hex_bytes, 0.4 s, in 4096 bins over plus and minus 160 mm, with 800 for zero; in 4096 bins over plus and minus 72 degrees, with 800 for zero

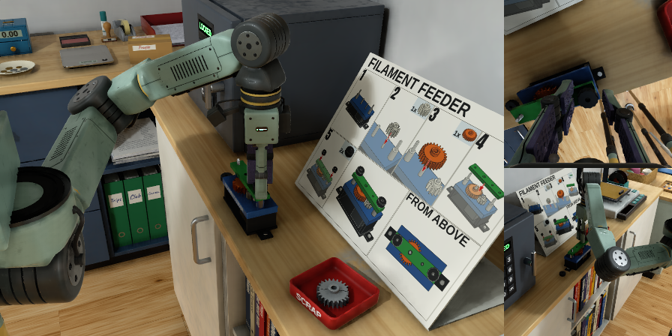R 13 443 723, 0 100 1, 2 1 -100, 38. Base. Camera 1405, 0 50 87, 100 0 0

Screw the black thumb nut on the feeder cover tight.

8008008008027FB633AF3800800800
